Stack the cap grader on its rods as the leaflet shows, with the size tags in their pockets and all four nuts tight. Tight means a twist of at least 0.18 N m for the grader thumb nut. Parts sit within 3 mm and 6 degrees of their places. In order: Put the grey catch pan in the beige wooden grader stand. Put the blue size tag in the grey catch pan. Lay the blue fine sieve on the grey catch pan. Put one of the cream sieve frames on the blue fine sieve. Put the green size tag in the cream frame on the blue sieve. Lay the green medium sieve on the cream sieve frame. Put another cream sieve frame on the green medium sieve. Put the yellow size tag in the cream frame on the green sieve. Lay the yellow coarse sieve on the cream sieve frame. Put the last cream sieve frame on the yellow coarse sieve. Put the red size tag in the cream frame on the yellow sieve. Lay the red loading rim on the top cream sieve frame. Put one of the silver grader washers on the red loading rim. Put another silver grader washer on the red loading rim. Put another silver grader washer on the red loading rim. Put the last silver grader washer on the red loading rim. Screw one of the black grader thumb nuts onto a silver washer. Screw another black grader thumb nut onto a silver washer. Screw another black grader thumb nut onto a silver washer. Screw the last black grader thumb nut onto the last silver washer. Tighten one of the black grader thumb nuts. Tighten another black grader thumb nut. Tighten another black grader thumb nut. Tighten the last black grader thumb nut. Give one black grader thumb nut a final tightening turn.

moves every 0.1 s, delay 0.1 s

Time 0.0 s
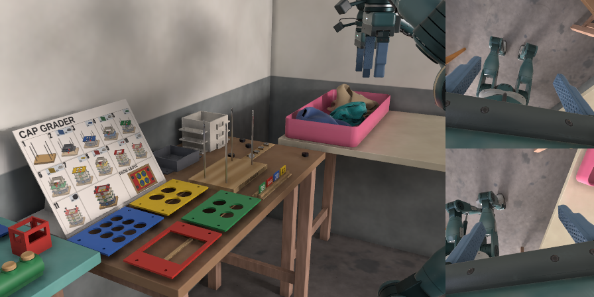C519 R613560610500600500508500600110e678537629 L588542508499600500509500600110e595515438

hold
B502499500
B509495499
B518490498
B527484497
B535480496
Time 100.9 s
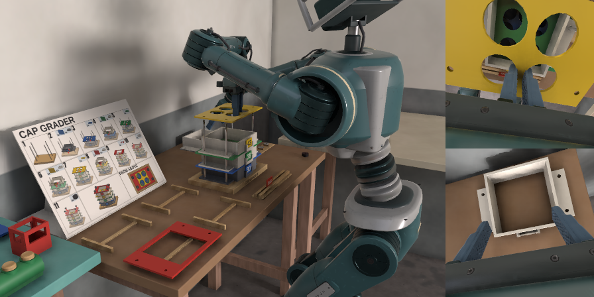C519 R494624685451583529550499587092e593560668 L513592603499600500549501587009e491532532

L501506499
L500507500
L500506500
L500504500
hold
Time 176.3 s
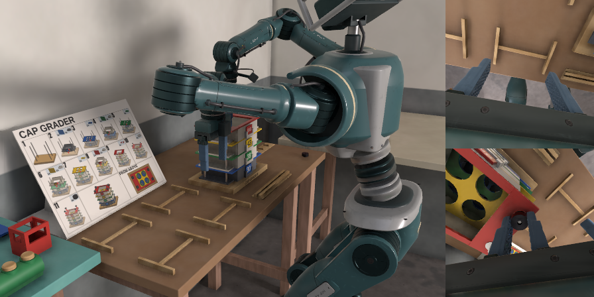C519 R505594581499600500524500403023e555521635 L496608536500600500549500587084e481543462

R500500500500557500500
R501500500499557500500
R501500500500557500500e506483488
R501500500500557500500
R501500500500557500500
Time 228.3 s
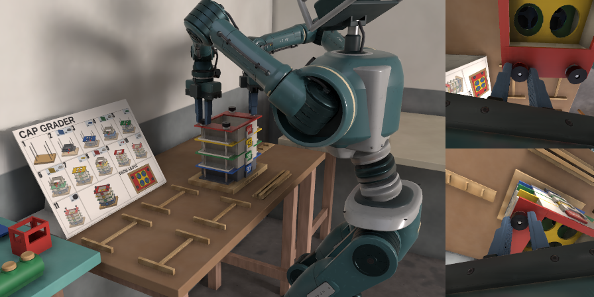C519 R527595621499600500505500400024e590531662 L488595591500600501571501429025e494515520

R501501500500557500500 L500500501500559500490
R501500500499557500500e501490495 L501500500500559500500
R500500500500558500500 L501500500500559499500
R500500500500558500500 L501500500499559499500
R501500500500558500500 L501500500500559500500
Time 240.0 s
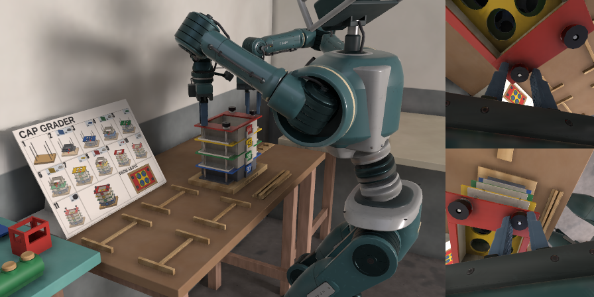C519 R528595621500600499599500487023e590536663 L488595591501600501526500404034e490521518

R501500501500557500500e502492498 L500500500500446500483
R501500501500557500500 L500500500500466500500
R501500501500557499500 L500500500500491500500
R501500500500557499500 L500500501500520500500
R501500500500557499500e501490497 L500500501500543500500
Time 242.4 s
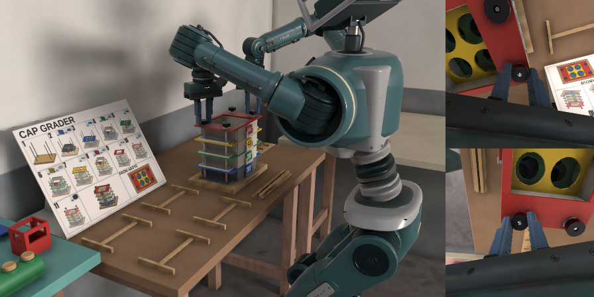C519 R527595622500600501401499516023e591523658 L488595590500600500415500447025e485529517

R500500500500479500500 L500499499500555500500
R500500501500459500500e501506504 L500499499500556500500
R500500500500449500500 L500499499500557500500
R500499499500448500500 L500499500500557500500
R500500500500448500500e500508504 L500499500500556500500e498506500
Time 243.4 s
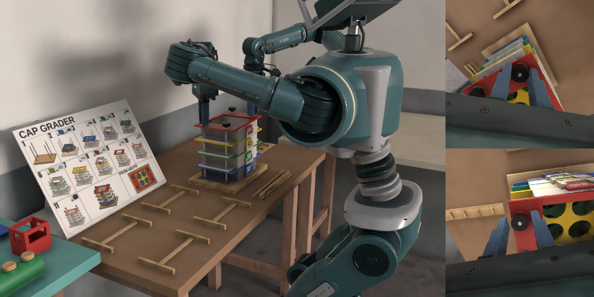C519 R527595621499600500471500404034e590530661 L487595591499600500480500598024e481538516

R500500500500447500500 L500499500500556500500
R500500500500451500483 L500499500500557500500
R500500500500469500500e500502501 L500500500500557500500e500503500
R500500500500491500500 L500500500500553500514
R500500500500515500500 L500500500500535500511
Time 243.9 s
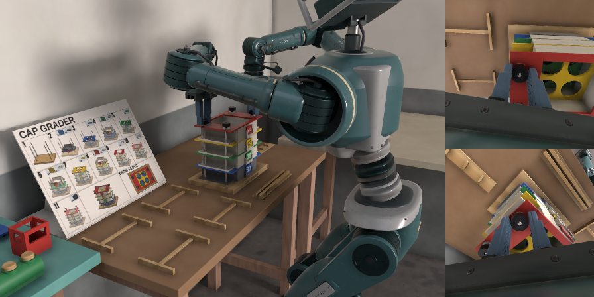C519 R528595621499600500553500415024e590533662 L487595592499600500578500563024e480542516

R500500500500534500500 L500500500500511500500
R500500500500543500500 L500500500500481500500
R500500500500545500500e501492497 L500500500500459500500
R500500500500545500500 L500500500500449500500
R500500500500541500490 L500500500500448500500
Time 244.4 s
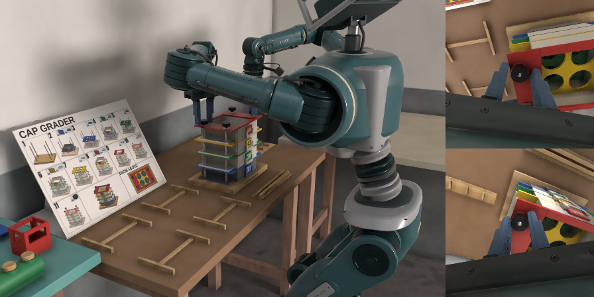C519 R527595621500600500492500400024e590530661 L487595592499600500565500576034e480541516

R500500500500526500500 L500500500500448500500
R500500500500511500500 L500500500500447500500e502492500
L501500500500447500500
L500500500500447500500
L500500500500447500500
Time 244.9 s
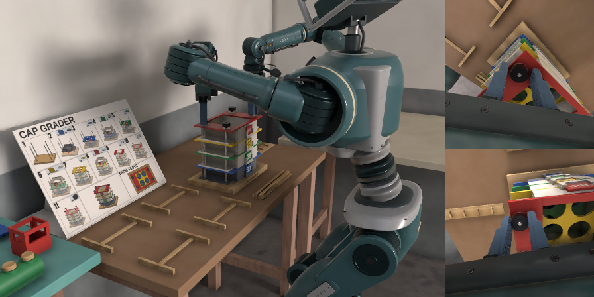C519 R527595621500600500463500407024e590529661 L487595591499600499476501597034e481538516

L500500500500447500500e503490500
L500500500500448500500
L500500500500451500500
L500500500500468500500
hold
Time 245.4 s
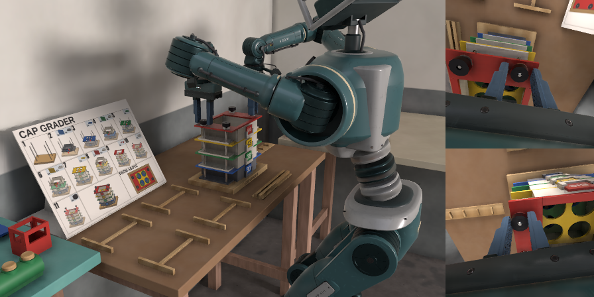C519 R527595621500600500463500407024e590529661 L487595590500600499409501541034e482534516

hold
L500500500500500500483
hold
hold
hold
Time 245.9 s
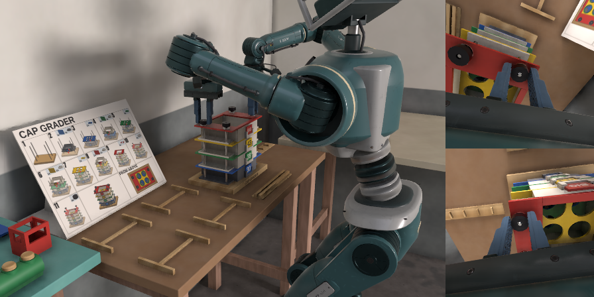C519 R527595621500600500463500407024e590529661 L487595590500600499407501537025e482534516

L500500500500503500500
L500500500500518500500
L500500500500534500490
L500500499500543500500
L500500500500544500500
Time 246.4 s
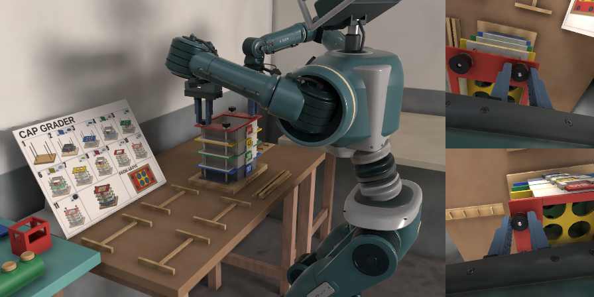C519 R527595621500600500463500407024e590529661 L487595590500600499423501564025e482536516

L500500500500543500500
L500501500500542500500e499504500
L500500500500528500500
hold
L501500500500503500500
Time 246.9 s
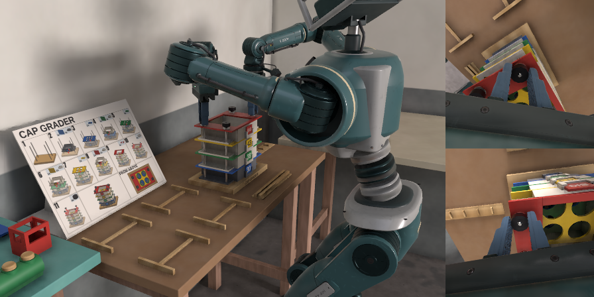C519 R527595621500600500463500407024e590529661 L486595591499600500474500596024e481538516

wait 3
R500501500
hold
hold
R500501500500517500500 L500500500500518500500
R500501500500531500500 L500500500500532500500
R500501500500526500500e501494498 L500500500500525500500
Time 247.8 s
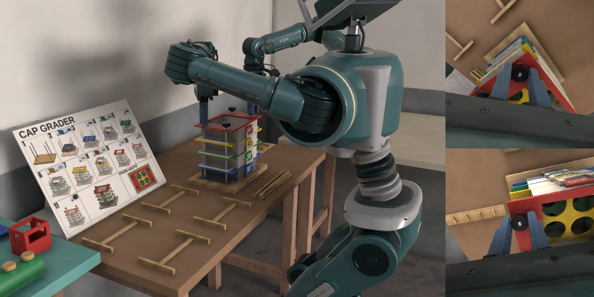C519 R527595621499600500444500417025e591529661 L487595591499600500497500600025e481539516

L500500500500510500500
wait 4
L499501500
hold
hold
R500501501500517500500 L499501500500516500500
R500501501500531500500 L499501500500530500500
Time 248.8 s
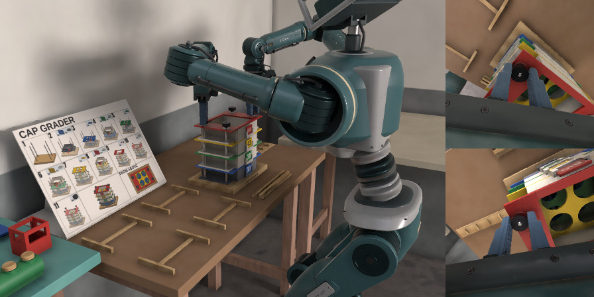C519 R527595621499600500435500424025e591527660 L487595591499600500508500600025e480539516

R500501501500524500500 L500501500500525500500
R500500500500509500500
hold
hold
R500500500500518500500 L501501500499518500500
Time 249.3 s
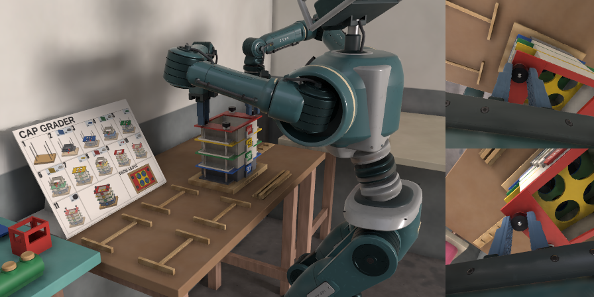C519 R527595621499600500417500444023e591527660 L487595592499600500534500594023e480540516

R501501500500532500500e500493496 L501501500499532500500
R501501500500526500500 L500501500500526500500
hold
R500500501500503499500
hold
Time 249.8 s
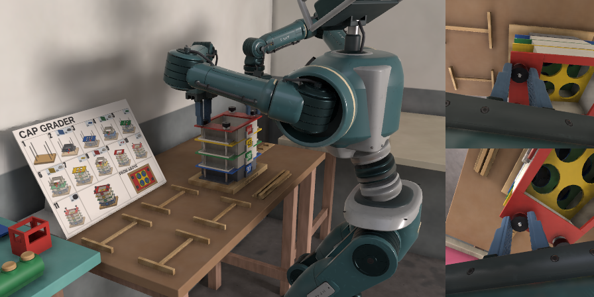C519 R527595621499600500404499471024e591525659 L487595592499600500561500580025e480542516

hold
L500501500500501500515
L500501500500501500509
R500500501500501500500
hold
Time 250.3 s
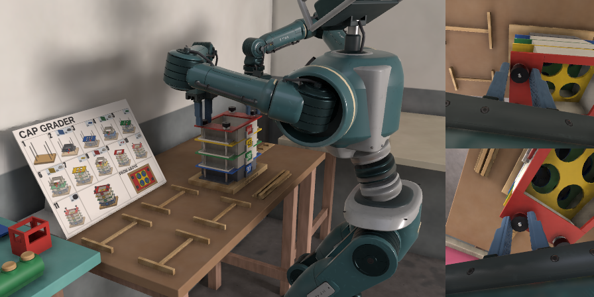C519 R527595621500600500404500471024e591525659 L487595592499600500561500579034e480542516

L500498500500499500500
L501489500500494500500
R500500501500501500515 L502481499500485500500
R500500501500501500510 L504482498500468500500e504484498
R500499501500500500500 L506489497500453500500e504484497
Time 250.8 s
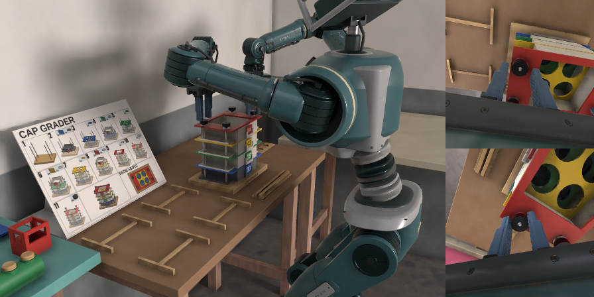C519 R527596621500600500404500472029e591525659 L487590591499600500548500588034e480540516

R500490500500494500500 L507493496500445500500e503486496
R498482500500486500500 L507493495500443500500e503487496
R496483502500469500500 L508494495500443500500e503487496
R495489503500454500500 L508495496500442500500e504487496
R494493504500446500500 L508497496500443500500e505486496
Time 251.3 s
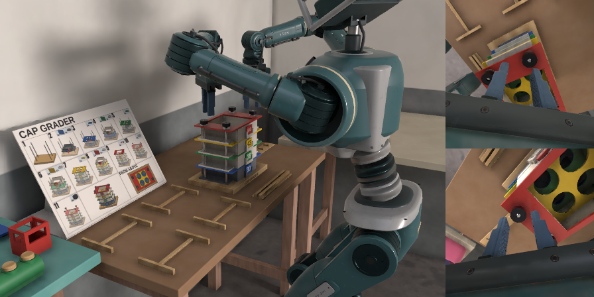C519 R526590622500600500418500443034e591524659 L491587588499600499453500588034e482532514

R494494504500444500500 L508497496500443500500e505486496
R493494504500444500500 L508497495500443500500e505486496
R493496504500444500500 L509499495500442500500e506486496
R492497504500444500500 L509500495501442500500e507485496
R492497504500444500500 L509500495501443500500e507485496
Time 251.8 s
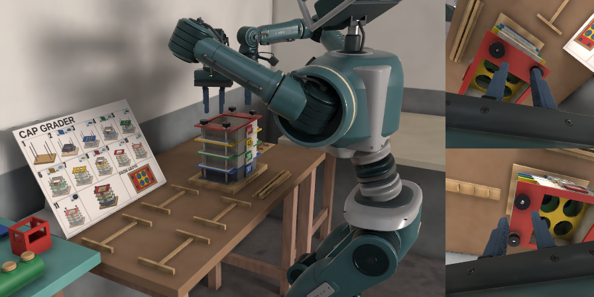C519 R522587624500600500513500401034e588529660 L497586585500600500400500494034e486523512

R492497504500444501500 L509501495500443499500e508484497
R493498504500444501500 L509502495500443499500
R493499505500444500500 L509503495500443500500
R492500505500444500500e494507501 L509503495500443500500
R491501505500444500500e494506500 L508504496500443500500
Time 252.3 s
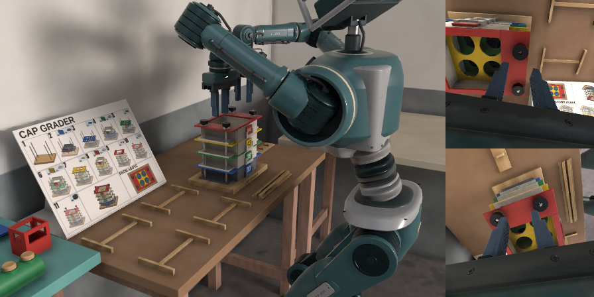C519 R519586626500600499591500459034e585533661 L502587583500600501454501411034e491515511

R492501505500444500500e494506500 L508506496500443500500
R492502505500443500500e494508501 L508509496500445500500
R492502504500444500500e494508501 L507512496500451499500
R492503504500444501500e493508500 L504515498500469500500
R492504504500444500500e495506500 L501515499500486500500
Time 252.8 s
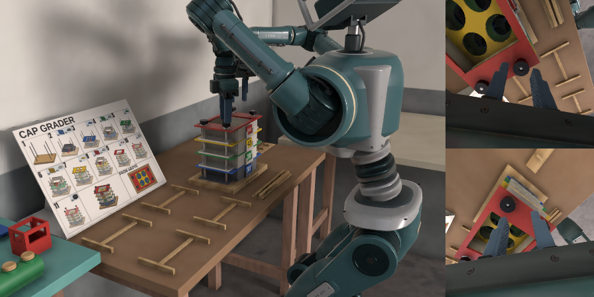C519 R515586629500600499588500547034e582536661 L506591581500600501536501407034e496508512

R493505504500444500500 L500510500
R493506504500444500500
R493508504500446500500
R494511504500452501500
R496515502500469500500
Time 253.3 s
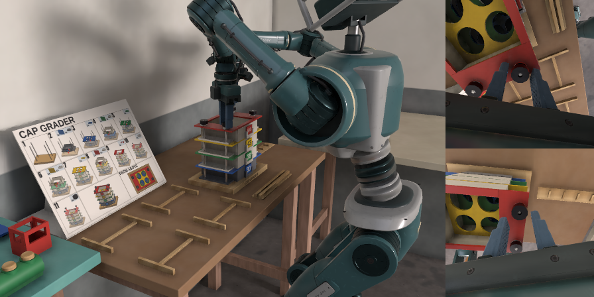C519 R511590631501600500509500600034e579541662 L506595582500600501541501409034e496509513

R498515501500486500500
R499510500
hold
hold
hold
L500500500500500500484
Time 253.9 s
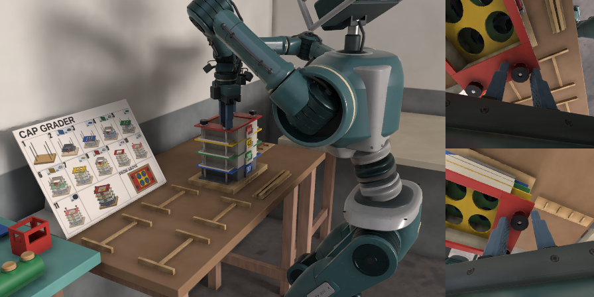C519 R510595632501600500489500599034e579545662 L506595581500600501541501409034e496509513

hold
hold
hold
hold
hold
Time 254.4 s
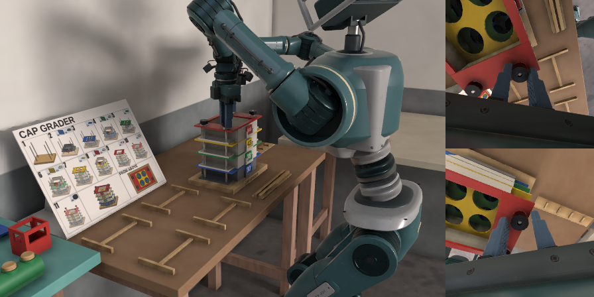C519 R510595632501600500489500599034e579545662 L506595581500600501541501409024e496509513

L500500501500512500490
L500500501500533500500
L500500501500548500500
L500500501500553500500e488514497
L500500501500554500500
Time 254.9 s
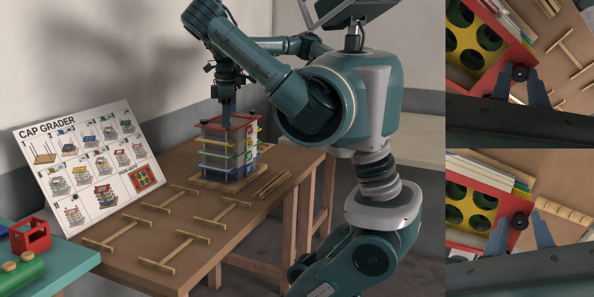C519 R510595632501600500489500599034e579545662 L506595581500600500493500400023e493512512

L500500501500554500500
L500500500500554500500
L500500500500555500500
L500500500500555500500e492513499
L500500500500554500500
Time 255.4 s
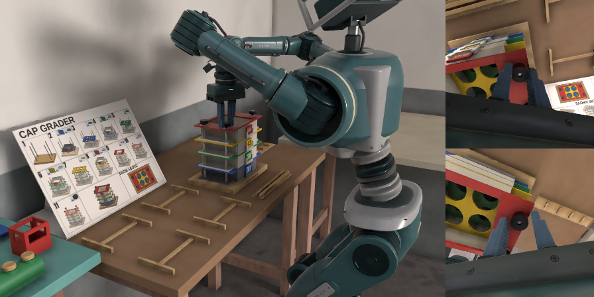C519 R510595632501600500489500599034e579545662 L505595580500600500409500460023e486522511

R500500500500500500483 L500500500500554500500
L500499500500554500500
R500500500500512500500e500495499 L500499500500554500500
R500500500501534500500 L500499500500554500500
R500500500501550500500 L500499500500554500500e496509500
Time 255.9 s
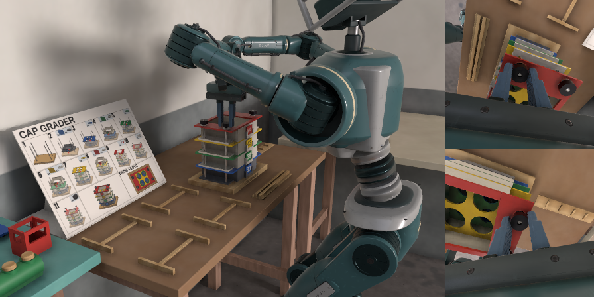C519 R511595632501600500511500599025e579543662 L504595581500600500415500553023e482529510

R500500500500555500500 L499499500500554500500
R500500500500556500490 L499499500500554500500
R500500500500556500500e501494499 L499499500500555500500
R500500500500556500500 L499499500500555500500
R501500500500556500500 L499499500500554500500
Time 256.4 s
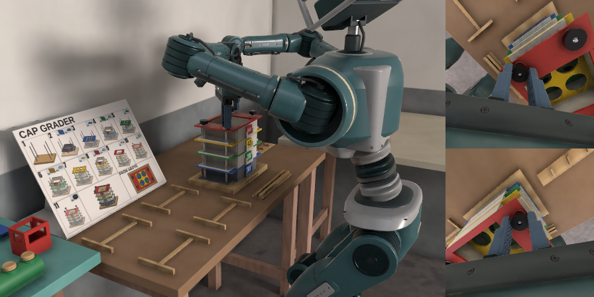C519 R511595631500600499585500553025e579542662 L504595581500600500488500599023e481533510

R501500500500557500500e501494499 L499499500500554500500e498507501
R501500501500556500500 L499499500500554500500
R501500501500556500500 L499499500500554500500
R501500501500556500500e501493498 L499499500500554500500
R501500501500556500500 L499499501500554500500
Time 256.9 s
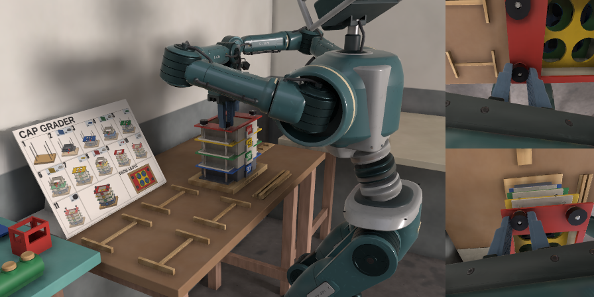C519 R510595631500600499585500447025e579538661 L505595582500600500581500558023e479540511

R501500501500556500500 L499499501500554500500e499505501
R501500500500545500500 L499499501500543500500
R501500500500523500500 L500499501500522500500
hold
hold
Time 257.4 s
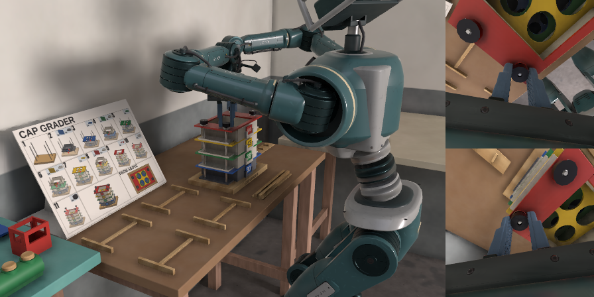C519 R510595631499600500540500408025e579536660 L505595582500600500600500503023e478542511

R501500500500522499500 L500499501501499500514
R501500500500545499500 L500499501501496500511
R501500500500555500500e501492498 L500500500500477500500
R501500500500556500500 L500500500499455500500
R501500500500556500500 L501500500500444500500
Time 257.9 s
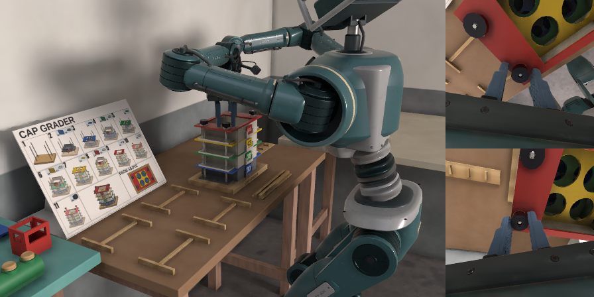C519 R510595631499600500470500405025e580534660 L505594582499600500594500535034e479540511

R501500500500556500500e501492497 L501500500500442500500
R501500500500556500500 L500500499500442500500
R501500500500556500500 L500500500500442500500e503488498
R501500499499556500500 L500500500500442500500
R501500499499556500500e499490495 L501500500500443500500
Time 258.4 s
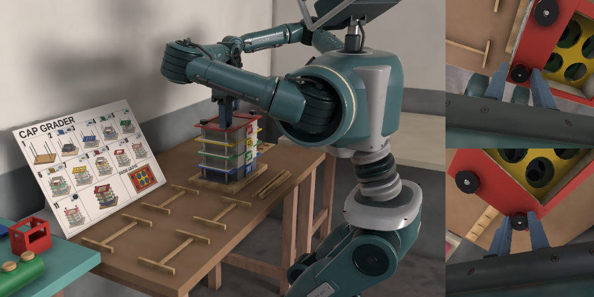C519 R510595631500600501403500475025e580530658 L504595582499600500517501599034e480535511

R501500499500556500500 L501500500500443500500
R501500499500556500500 L500500500500442500500e504488499
R501500499500556500500 L500500500501442500500
R501500499499552500514 L500500500501442500500
R501500499499534500509 L501500500500442500500e506487500
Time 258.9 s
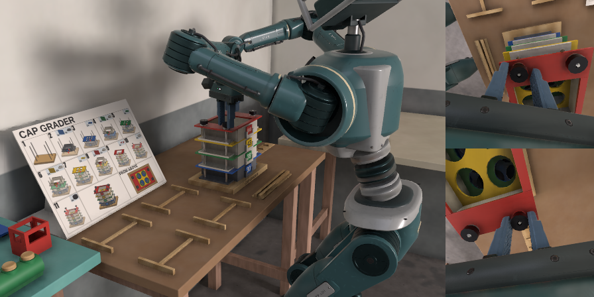C519 R510595632500600501421500561025e580526656 L504595581500600500431500572034e482531510

R500500500500510500500 L500499500500442500500
R500500500500479500500 L500500500500443500500
R499500500500455500500 L500500500500443500500
R500500500500444500500e500507504 L500500500500442500500e509484501
R500500501500442500500 L500500500500442500500
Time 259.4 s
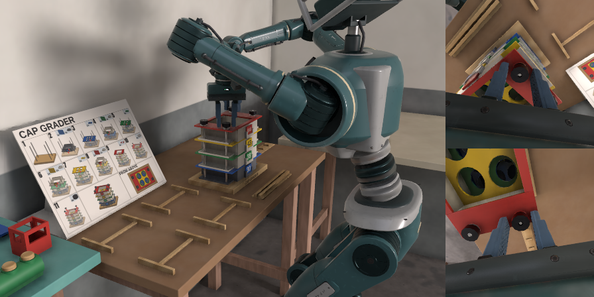C519 R510595631500600500406500533034e580527657 L505595580500600500406500466034e486523511

R500500500500442500500 L500500500500442500500
R500500500500442500500 L500500500500442500500
R500500500500442500500 L500499500500442500500e512482502
R500500500500443500500 L500499500500443500500
R500500500500443501500 L500500500500443500500
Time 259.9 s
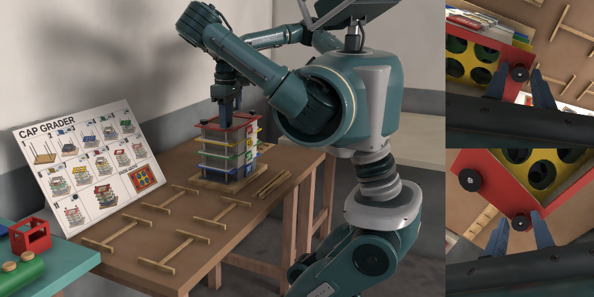C519 R510595631500600500418500443034e580531658 L506595581501600500472500404034e490516512

R500501500500442500500e501505502 L500501500500442500500
R500500500500442500500 L500500500500442500500
R500500500500442500500 L500499500500446500483
R500500500500442500500 L500499500500466500500
R500500500500442500500 L500500500500491500500
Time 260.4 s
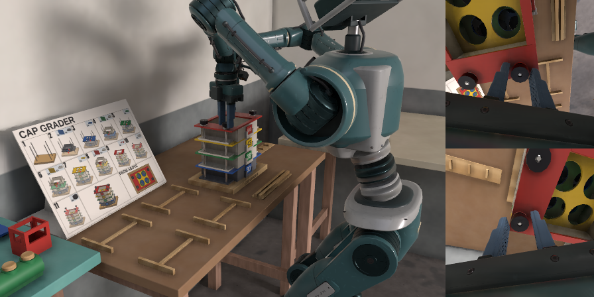C519 R510595631500600500508500400034e580535660 L506595582500600501565500424026e498508514

R500500500500442500500e500504501 L500500500500521500500
R500500500500442500500 L500500500500544500500e488511496
R500500500500443500500 L500500500500556500500
R500500500500443500500 L500500500500558500492
R500500500500442500500 L500500500500558500500
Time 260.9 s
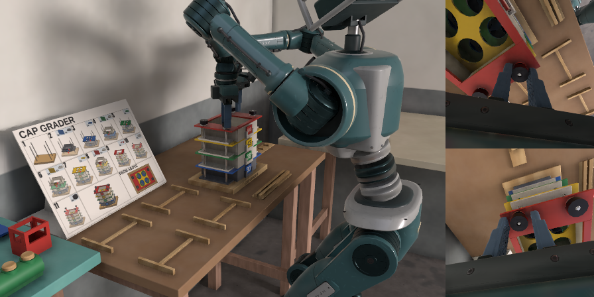C519 R511595631500600500590500457034e579538661 L506595581500600500512500401023e495511513

R500500500500442500500 L500500501500558500500
R500500500500442500500e500504501 L500500501500558500500
R500501500500442500500 L500500501500558500500
R500500500500442500500 L500500500500557500500e491513498
R500500500500443499500 L500500500500557500500
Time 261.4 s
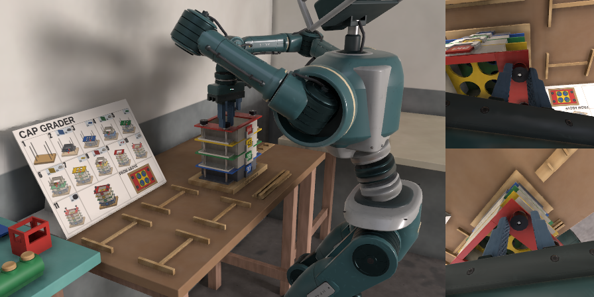C519 R511595631500600500582500557034e579541662 L505595580500600500420500439023e487520511

R500500500500442500500 L500500501500558500500
R500500500500446500484e499503500 L500500501500558500500
R500500501500465500500 L500500501500558500500
R500500500500490500500 L500500501500558500500e495511500
R500500500500521500500 L500500501500558500500
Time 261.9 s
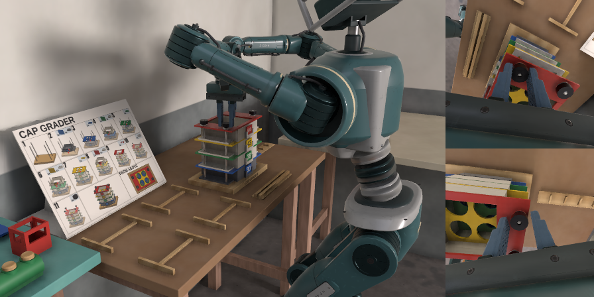C519 R511595632500600500514500599034e579543662 L504595580500600500408500539023e483528510

R500500500500545500500 L500500501500557500500
R500500500500556500500 L500500500500558500500
R500500500500557500500e500493498 L500500500500558500500e497510501
R500500501500558500500 L500501500500558500500
R500500501500558500500 L500501500500558500500
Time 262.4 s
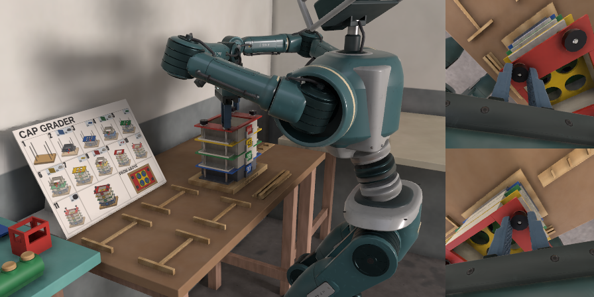C519 R511595631500600499583500556025e579542662 L504595581499600500487500599023e481534510

R500500501500558500500 L500501500500558500500
R501500501500558500490e501493499 L500501500500558500500e498508501
R501500501500558500500 L500501500500558500500
R501500501500558500500 L500501500500558501500
R501500501500558499500 L500500500500557501500
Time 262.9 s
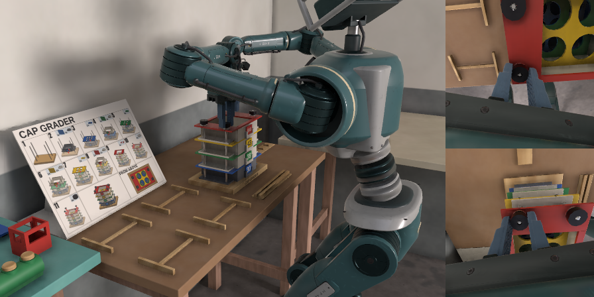C519 R510595630499600499590500456025e579539661 L505595582500600500579500561023e479539511

R501500501500554499500e501492498 L500500500500554500500
R502500501500535500500 L500500500500535500500
R502500500500514500500
L500500500500502500500
hold
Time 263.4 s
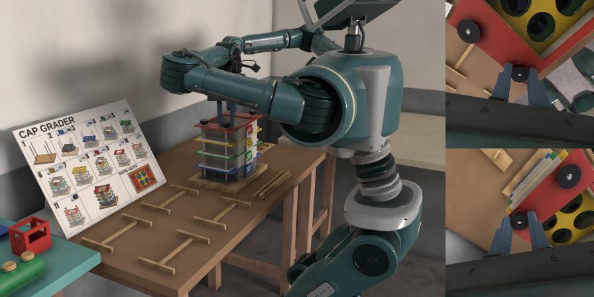C519 R510595630499600500547500412024e580537660 L505595582500600501600500504023e478543511

R502500500500503499500 L500500500500500500514
R502500500500523499500 L500500500500500500511
R502500500500544499500 L500500500500496500500
R502500500500555499500 L500500500500477500500
R502500500500557499500e500491497 L501500500500456500500e502491500
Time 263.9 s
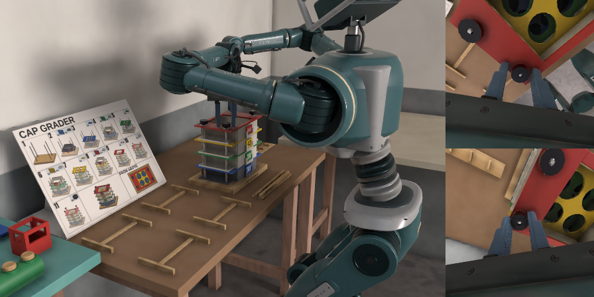C519 R509595631499600500497500400024e580536660 L505595582500600501599500516034e478542511

R502500500500558499500 L501500500500444500500
R502500499500558499500 L501500500500442500500
R502500499499558499500 L500500500500442500500
R502500499499558500500e501490496 L500499500500443500500e503488500
R502500499500558500500 L500499500500442500500
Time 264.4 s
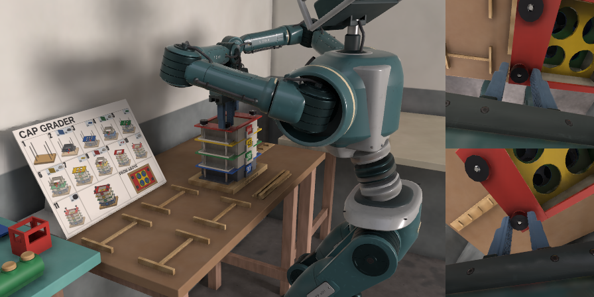C519 R509595631500600500417500444024e580532659 L504595582499600500547500589034e479539511

R502500499500558500500 L501500500500442500500
R501500499499557500500 L501500500500442500500
R501500499499557500500 L500500500500443500500e504488499
R501500499499558500500 L500500500500443500500
R501500499500554499514e499488493 L500500500501442500500
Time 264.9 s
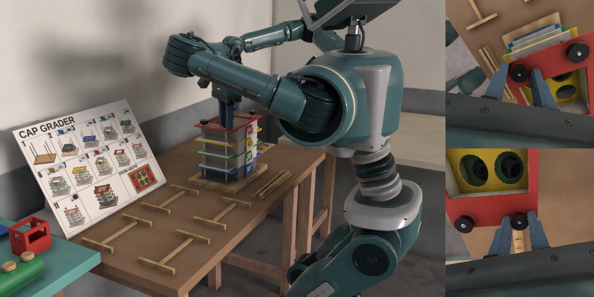C519 R510595632500600500410500543024e580528657 L504595581500600499447501585034e481533511

R500500499500535499510 L500499500501442500500
R500500499500510500500 L500499499500442500500e506486500
R500500500500479500500 L500500500500442500500
R500501501500455500500 L500500500500442500500
R500500500500444500500 L500500500500443500500e508485501
